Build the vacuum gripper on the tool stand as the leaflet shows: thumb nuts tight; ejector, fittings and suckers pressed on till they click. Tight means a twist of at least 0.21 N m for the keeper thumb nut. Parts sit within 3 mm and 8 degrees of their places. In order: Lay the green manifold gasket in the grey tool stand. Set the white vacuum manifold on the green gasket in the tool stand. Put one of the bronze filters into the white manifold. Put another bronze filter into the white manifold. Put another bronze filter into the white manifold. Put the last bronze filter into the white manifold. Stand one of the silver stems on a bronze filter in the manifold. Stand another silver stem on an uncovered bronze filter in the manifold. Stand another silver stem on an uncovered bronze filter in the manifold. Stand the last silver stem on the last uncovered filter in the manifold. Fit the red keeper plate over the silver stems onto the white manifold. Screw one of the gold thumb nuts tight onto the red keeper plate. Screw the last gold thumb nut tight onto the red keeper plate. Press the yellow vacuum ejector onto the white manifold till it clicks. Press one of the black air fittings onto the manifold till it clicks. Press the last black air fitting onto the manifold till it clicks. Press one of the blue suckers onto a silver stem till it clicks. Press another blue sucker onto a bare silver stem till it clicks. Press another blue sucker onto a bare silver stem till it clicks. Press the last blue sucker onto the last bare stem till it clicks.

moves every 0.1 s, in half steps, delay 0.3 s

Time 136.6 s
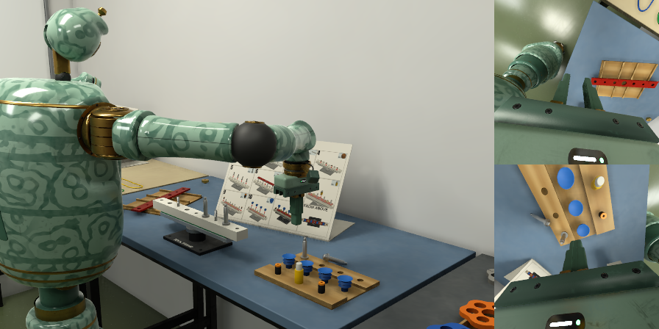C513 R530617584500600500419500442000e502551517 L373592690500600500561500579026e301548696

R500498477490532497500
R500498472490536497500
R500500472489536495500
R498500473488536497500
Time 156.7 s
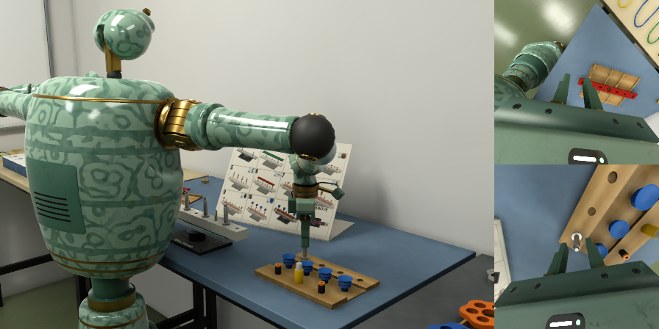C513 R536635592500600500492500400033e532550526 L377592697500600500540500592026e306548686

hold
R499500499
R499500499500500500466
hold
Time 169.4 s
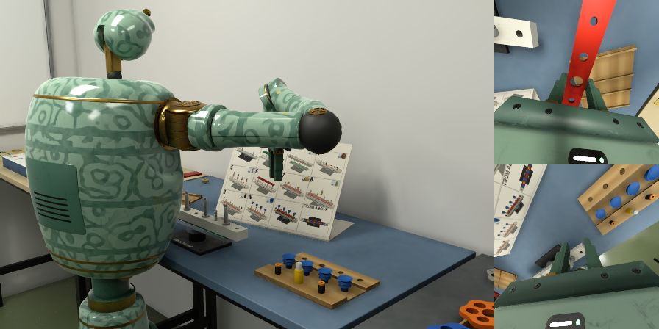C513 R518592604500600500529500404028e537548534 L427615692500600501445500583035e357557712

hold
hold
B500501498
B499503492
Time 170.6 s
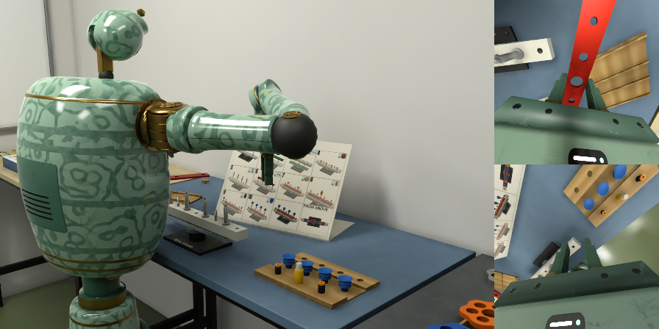C513 R511592592500600500516500401028e523548523 L432613686500600500465500594035e367556720

B492532427
B492534424
R498498499 B492535422
B491536420
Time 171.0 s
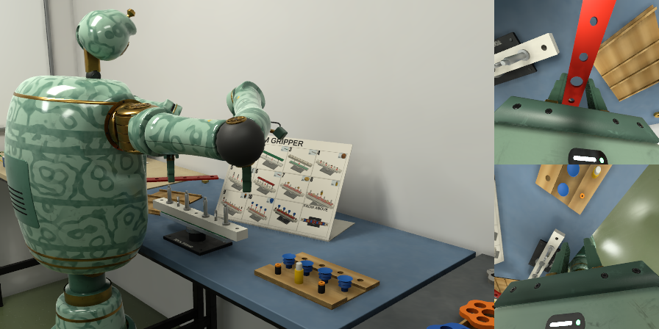C513 R497592576500600500496500400028e496548506 L439613684500600500484500599035e381556730

B491536419
B492535420
B492534423
B492533426
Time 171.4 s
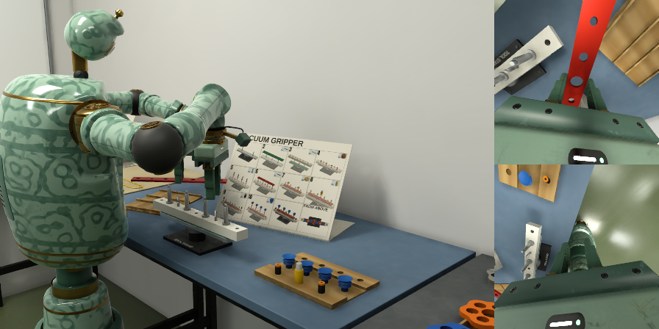C513 R476592561500600500472500404028e459548494 L446613680500600500508500600035e401556738

B492531430
B493529434
B494527440
B494524447
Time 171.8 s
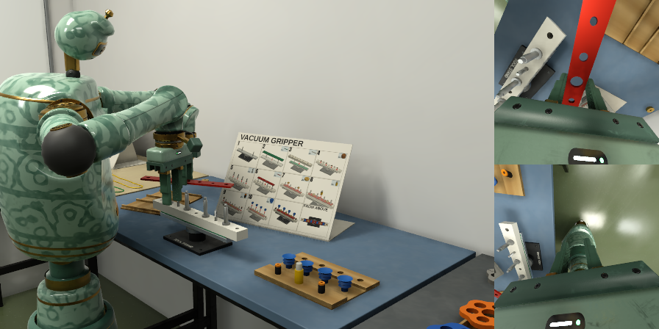C513 R454592552500600500450500413028e421548490 L452613674500600500532500595035e422556742

B494520454
B495517462
B496513470
B498509479
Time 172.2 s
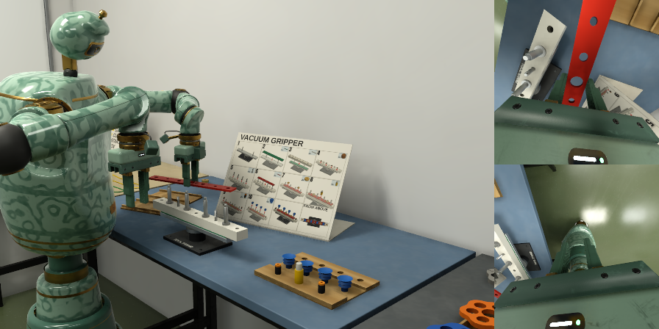C513 R436592549500600500435500424028e391548494 L455613669500600500548500588035e439556741

B499505488
hold
hold
hold
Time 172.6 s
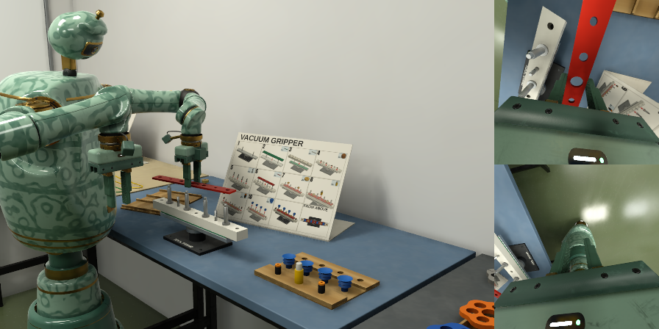C513 R427592548500600500429500429028e376548498 L457613667500600500555500584035e447556739

hold
L507490481500508500500
L515482460500516500500
L522476443500522500500
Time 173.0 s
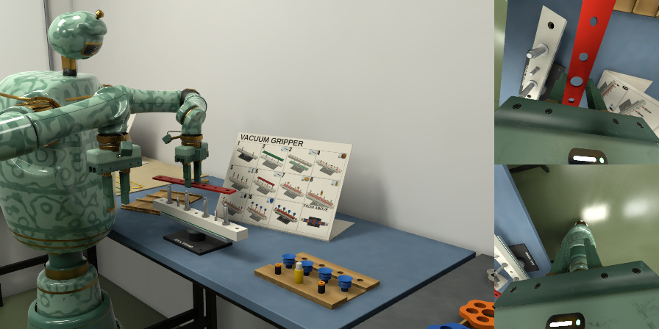C513 R427592548500600500429500429028e374548499 L457613667500600500555500583035e448556739

L526474436498526499500
L523478445498522499500
L514484462499516498500
L508490479499510498500
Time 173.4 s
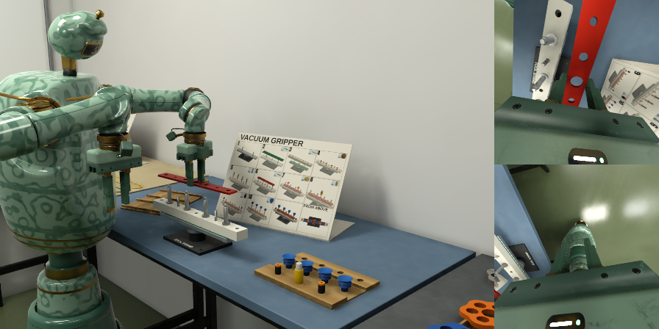C513 R427592548500600500429500429028e375548499 L460609657500600501566500575035e452554731

L503494491
hold
hold
hold
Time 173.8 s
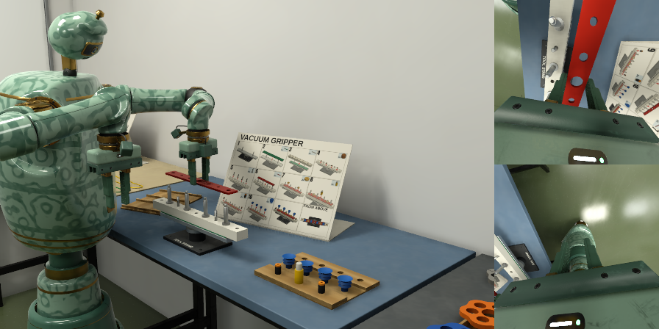C513 R427592548500600500429500429028e375548499 L463607650500600500574500568035e456553723

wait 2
L497498484
L496498468
L497498461500502500500
L498500459
L496500459e509506460
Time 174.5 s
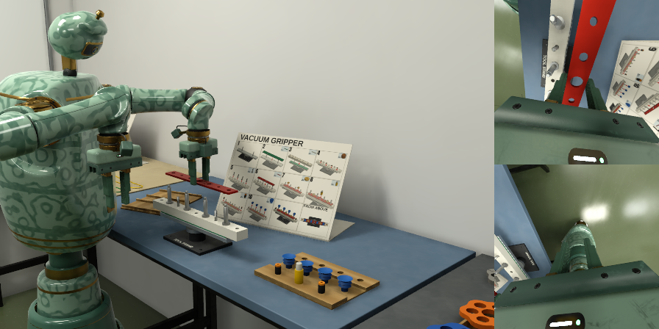C513 R427592548500600500429500429028e375548499 L463606648500600500574500568035e457553721

L497498461
L497498461
L497500461499502498500
L498504471
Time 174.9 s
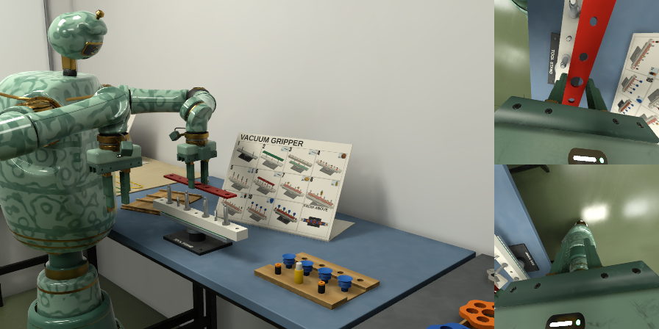C513 R427592548500600500429500429028e375548499 L463607639500600500574500567035e459553712

L499508484
L498514492500500500500
L499516498
L500514500
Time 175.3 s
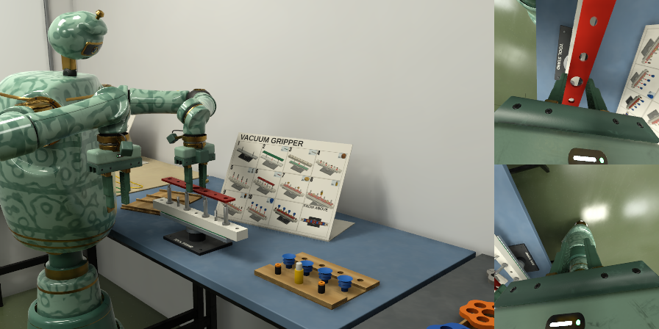C513 R427592548500600500429500429028e375548499 L462607631501600500575499567035e460553705

L498512501
L498508501
L499504502
hold
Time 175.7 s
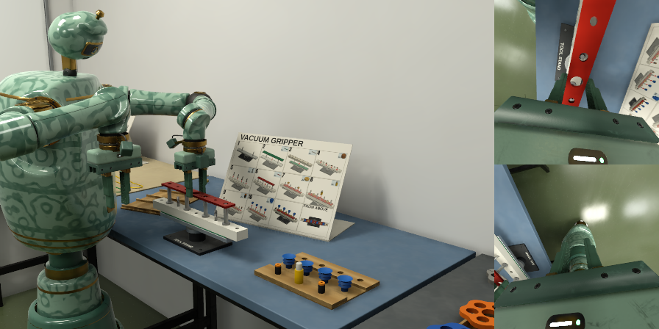C513 R427592548500600500429500429028e375548499 L462611630501600500575499567035e460555703

L500500500
hold
hold
L500510500
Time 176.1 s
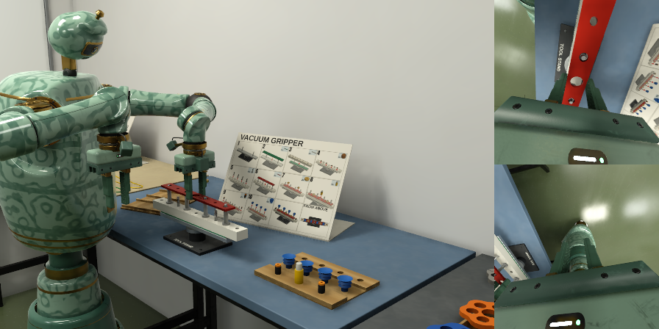C513 R427592548500600500429500429028e375548499 L462612630500600501575499567035e460556703

L498520501
L498522501
L500522500
L499524502
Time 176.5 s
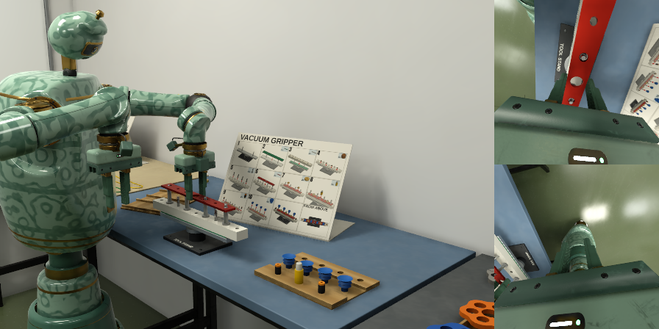C513 R427592548500600500429500429028e375548499 L462613630500600501575499567035e460557703

L499524502e496526501
L499522502
L499516502
hold
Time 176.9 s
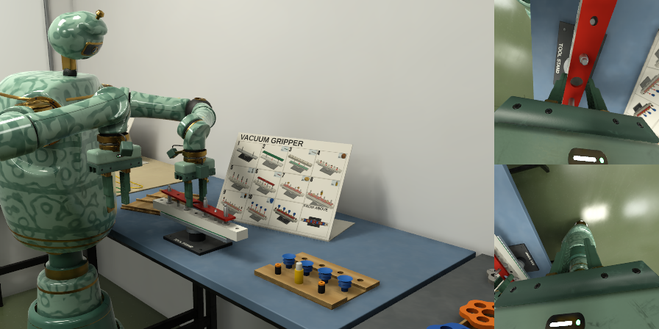C513 R427592548500600500429500429028e375548499 L462618630501600500575500567035e459560703

L499506502
hold
hold
hold
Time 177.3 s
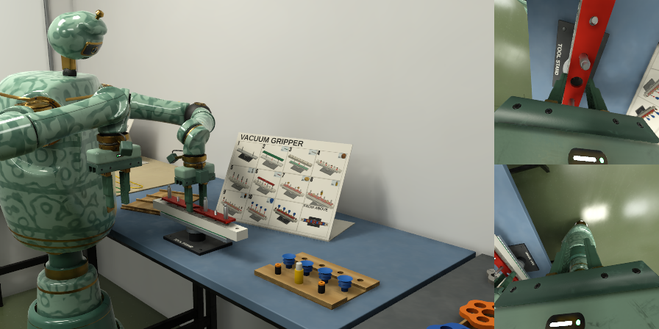C513 R427592548500600500429500429028e375548499 L462621630501600499575499567035e459564704

L501504504
hold
L499504504
hold
L497504505
L497504503
hold
L496504501
L498504501
hold
L501504502
hold
L501504504
L501506504
L499506502
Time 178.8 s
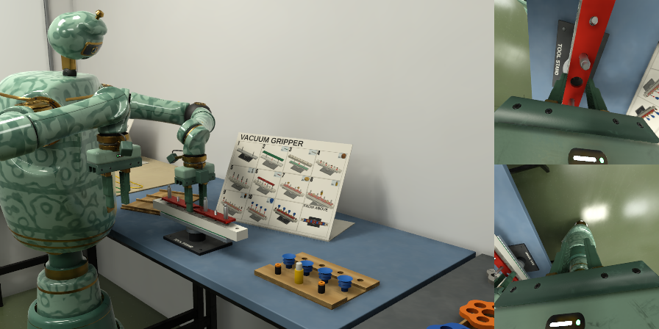C513 R427592548500600500429500429028e375548499 L462621630501600499575500567035e459564704

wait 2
L501506504
L503504503
L504504505
L502504506
L500504506
L498504507
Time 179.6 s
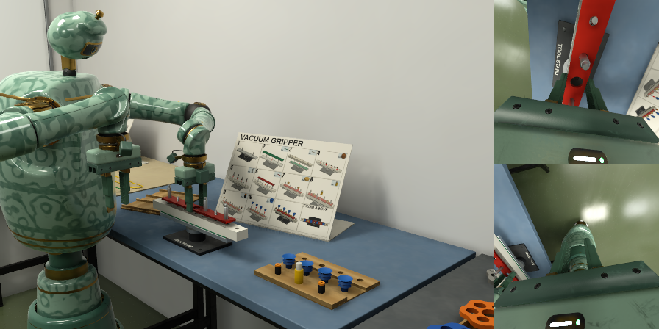C513 R427592548500600500429500429028e375548499 L462621630501600499575500567035e459564704

L496504507
L495504506
hold
L493504504
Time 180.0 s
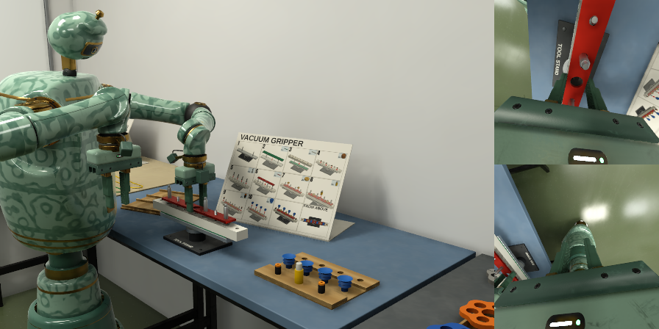C513 R427592548500600500429500429028e375548499 L462621630501600499575500567035e459564704

L494504502
hold
L496504499
L498504499
L499504498
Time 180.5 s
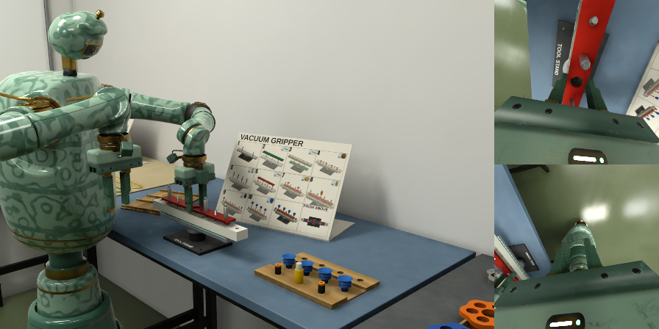C513 R427592548500600500429500429028e375548499 L462621630502600500574499567035e459564703

L500504500
L502504499
L502500501
L501498504
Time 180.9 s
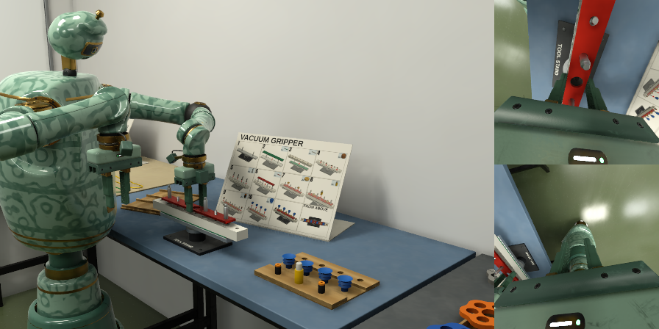C513 R427592548500600500429500429028e375548499 L462621630501600500574499567035e459564703

hold
L501498504
L499500502
hold
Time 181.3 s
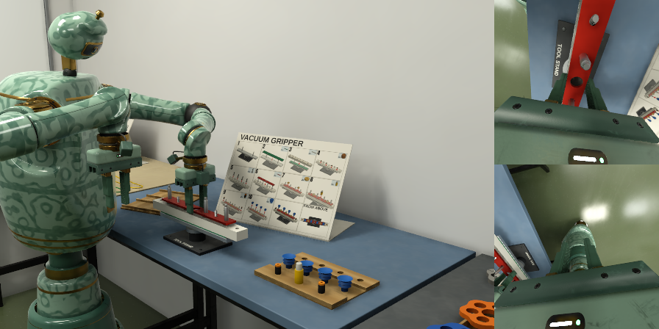C513 R427592548500600500429500429028e375548499 L462622630500600500575500567035e459564703

hold
hold
L499500502500500500517
hold
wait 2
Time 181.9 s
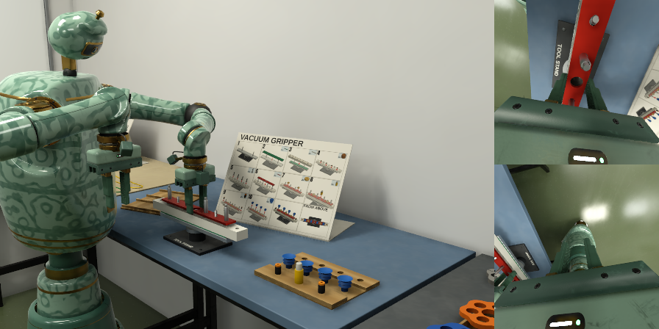C513 R427592548500600500429500429028e375548499 L462622630501600500575500567035e459564703

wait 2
L498476501
L498452501
L501440502
L502436506
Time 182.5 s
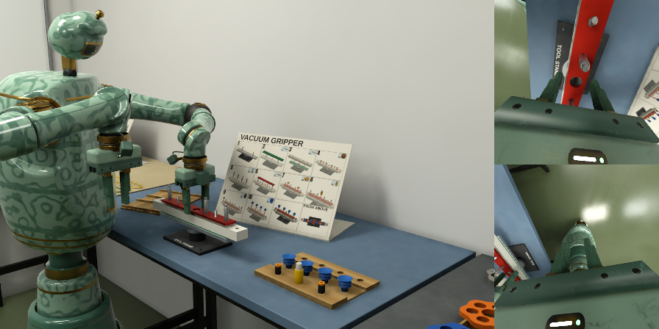C513 R427592548500600500429500429028e375548499 L462622630500600500574500567052e459564703

L501444525500494500500
L502454548501486502500
L504468576501476502500e488476571
L505478599500470500500e478484592
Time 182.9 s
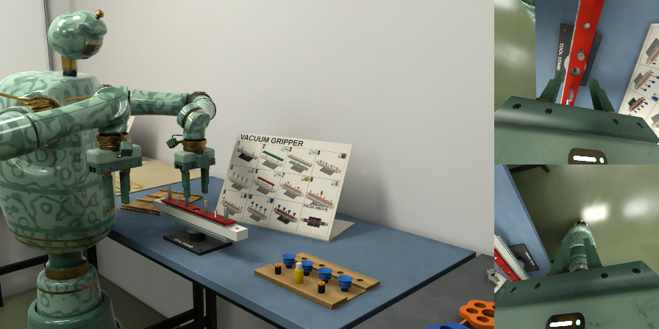C513 R427592548500600500429500429028e375548499 L462609631501600500574499567052e460555704

L505482607500470500500e468484602
L506482609501470502500e461486598
L506484609502468501500
L506486609502468501500
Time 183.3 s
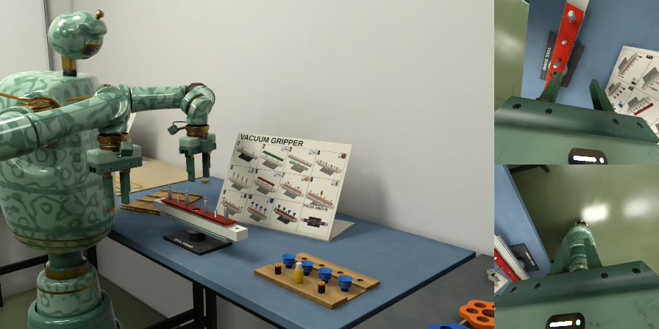C513 R427592548500600500429500429028e374548499 L463602649501600499560500580052e457549720

L504494610502468501500
L501506608501466502500
L501518608500466500500
L498532605502466499500
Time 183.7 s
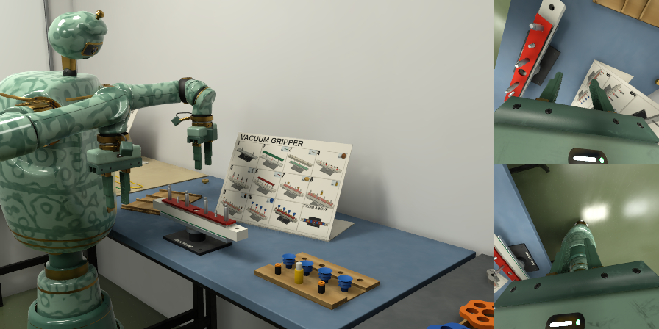C513 R427592548500600500429500429028e374548499 L465599673501600500540500592052e447546741

L497546599502468501500
L495554595502468501500
L497558595502468499500
L501556594502468499500
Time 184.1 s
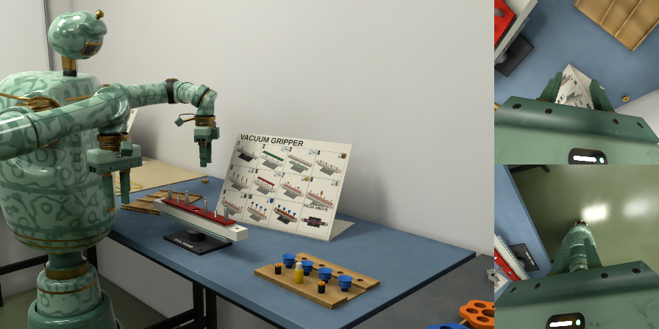C513 R427592548500600500429500429028e374548499 L465604696501600499515500599052e431548759

L515554590502466499500
L532550584500466500500
L553544578500466500500
L570538573502466499500
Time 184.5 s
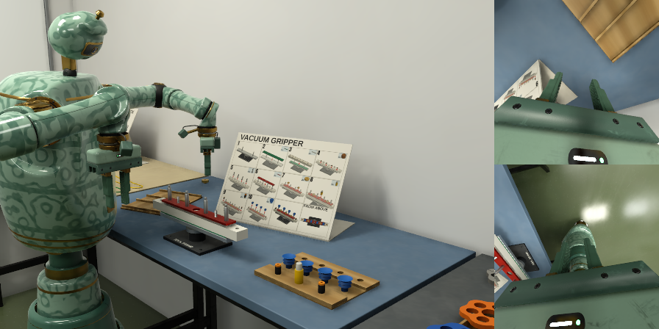C513 R427592548500600500429500429028e374548499 L466617717500600500491500600052e416553768

L582532563502468499500
L590526554501470498500
L593526551501468498500
L591526552501468498500
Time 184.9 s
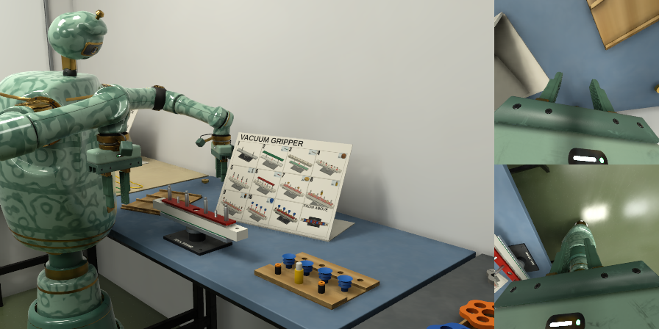C513 R427592548500600500429500429028e374548499 L479626734499600500465500594052e415555768

L591524552501470498500
L583522546501474498500
L559524530501482498500
L534524515501490498500
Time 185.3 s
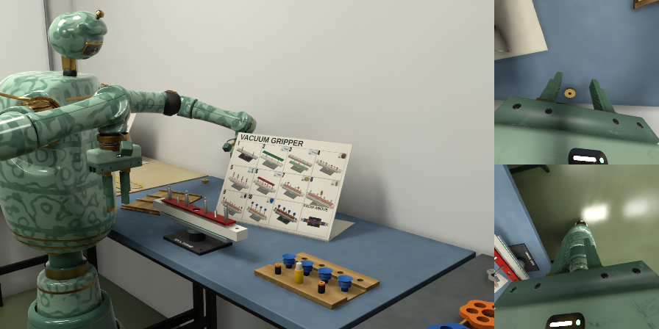C513 R427592548500600500429500429028e375548499 L499632746499600500444500583052e427559760

L516516506501494498500
L506506500
L504500499501500498500
L501500498
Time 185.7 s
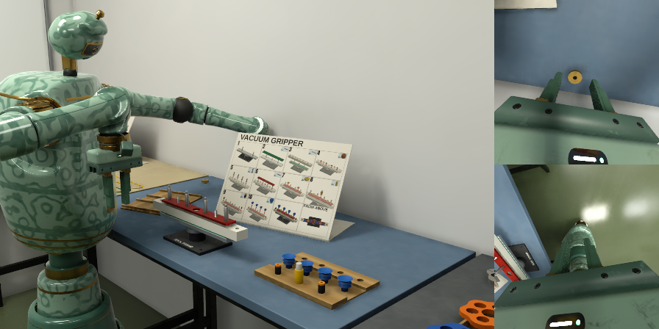C513 R427592548500600500429500429028e375548499 L509638752499600500434500575052e439564749

hold
hold
hold
L501512502
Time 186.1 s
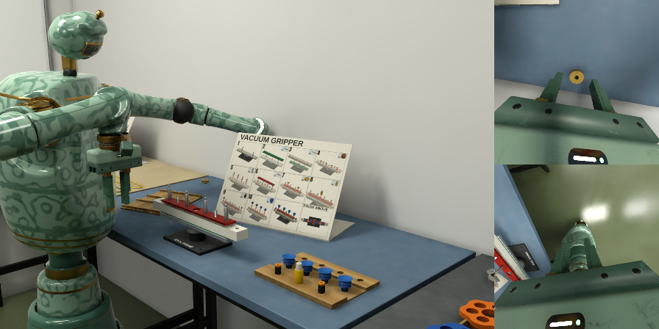C513 R427592548500600500429500429028e375548499 L510638752500600500433500575052e440565748

L502524501
L502528501
L500522500
L500514500
L500506500
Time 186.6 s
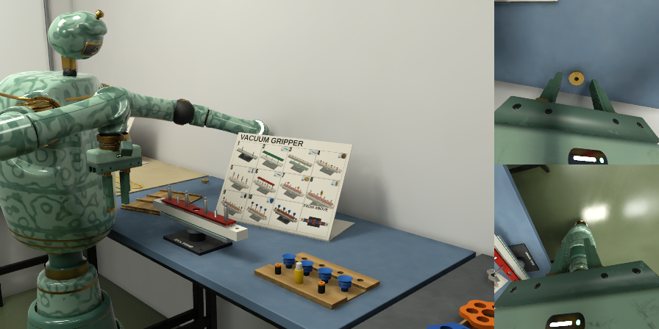C513 R427592548500600500429500429028e375548499 L510641752500600500433500575052e440566747

hold
hold
hold
L500500500500500500460
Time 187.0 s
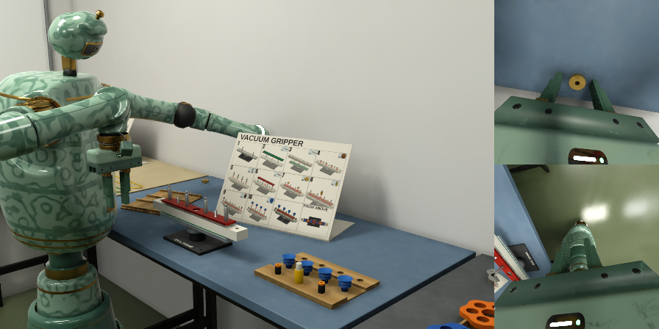C513 R427592548500600500429500429028e375548499 L511645752500600500433500575052e441568745

L500500500500500500460
L498498501500500500462
L498498501
hold
hold
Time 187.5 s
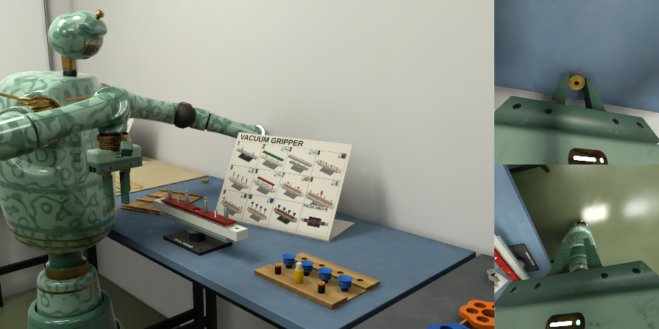C513 R427592548500600500429500429028e375548499 L511645752500600500433500575028e441569745

L494478495
L482460489
L455462474500502500500e455464558
L427470459498504501500
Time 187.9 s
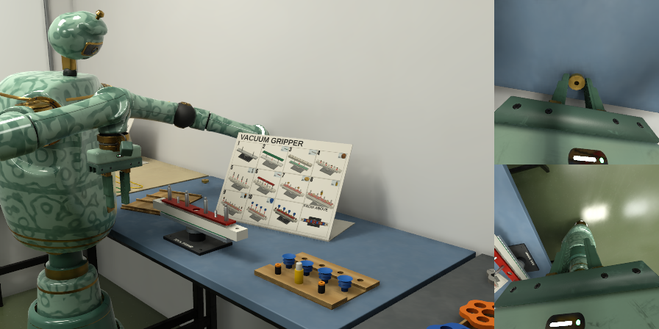C513 R427592548500600500429500429028e375548499 L510645752500600500433500575028e441568745

L412476449499506502500
L408478444
L411476439499504502500
L414474436497506503500
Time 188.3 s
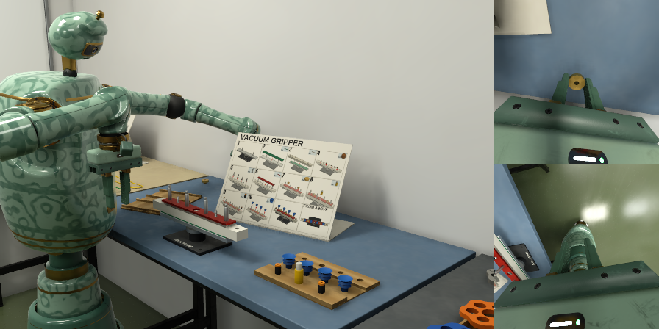C513 R427592548500600500429500429028e375548499 L499637746501600501435500576028e431562757

L417472433497506503500
L422468430499504502500
L429466425501504502500
L436466421501506502500
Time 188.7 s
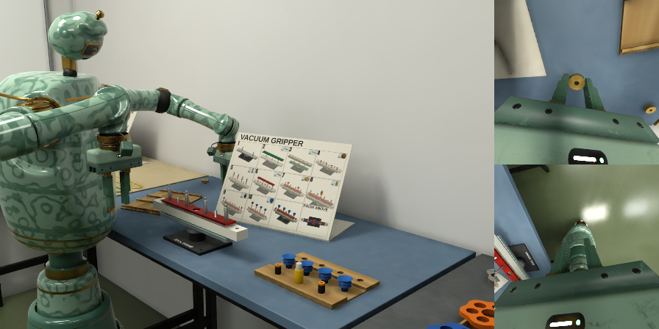C513 R427592548500600500429500429028e375548499 L480631732501600500438500578028e419557766

L449466413499506502500
L465468404498506501500
L484472398500506500500e566492463
L502474395500506500500
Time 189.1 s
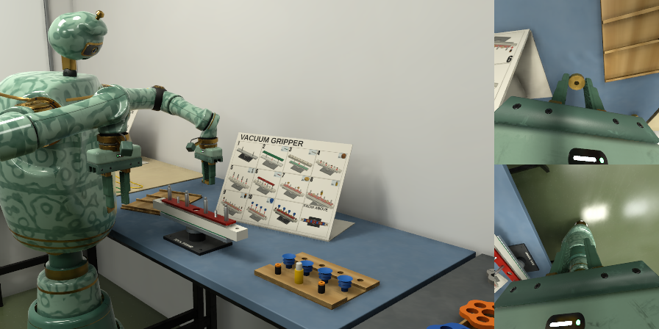C513 R427592548500600500429500429028e375548499 L465624716500600501441500581028e415555768

L514478395
L521480397498504501500
L523480397498506501500
L525478396498506501500
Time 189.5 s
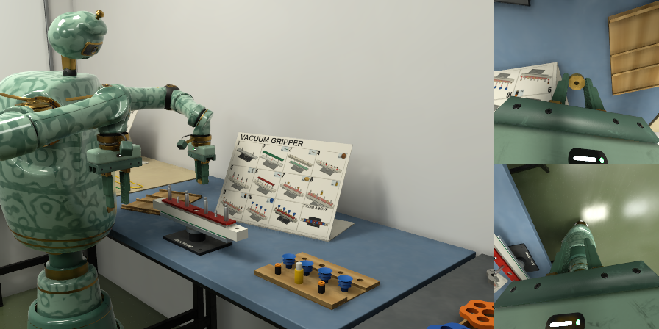C513 R427592548500600500429500429028e375548499 L462618694500600501444500583028e428554760

L525478396499506498500
L526480398499504498500
L526480398498504499500
L526480398498506499500
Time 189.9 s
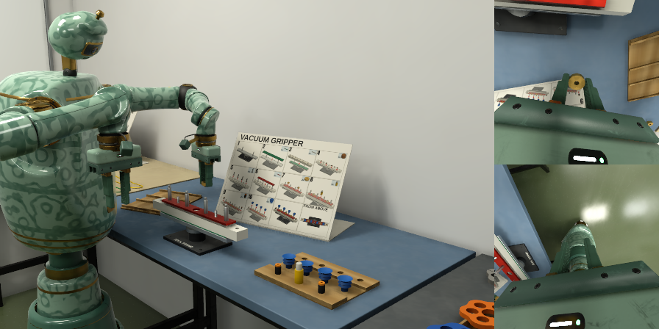C513 R427592548500600500429500429028e375548499 L467614671499600501447499585028e446552743

L525480396
L525478396498504499500
L528478398498506499500
L526480398499506498500e509500397
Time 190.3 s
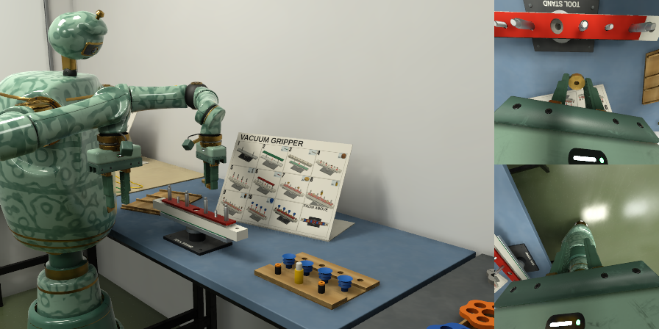C513 R427592548500600500429500429028e375548499 L473610648500600501451499587028e456549722

L524490405499504498500
L521502416498504499500
L515518447
L507530481
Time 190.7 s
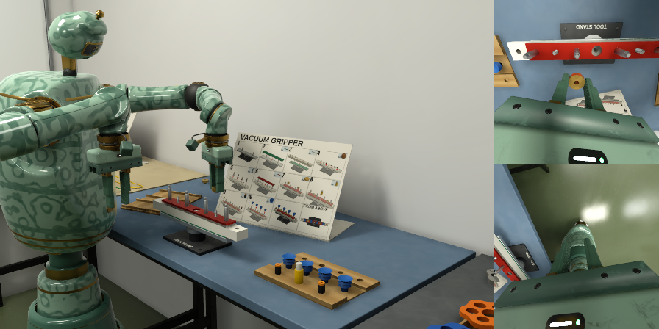C513 R427592548500600500429500429028e375548499 L478606625499600501454499589028e460547698

L502524499
L501512502
hold
L500500500
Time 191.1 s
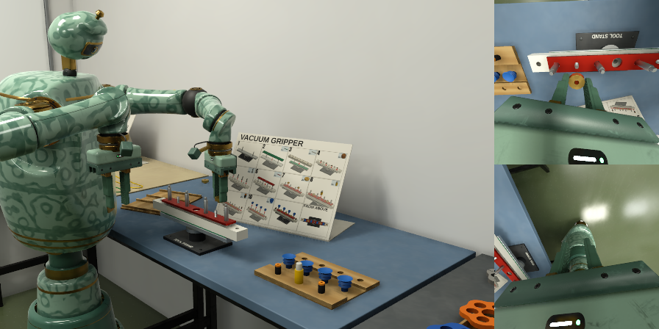C513 R427592548500600500429500429028e375548499 L480610616500600500455500589028e459550686

hold
hold
hold
L492504494
L483510486501500498500
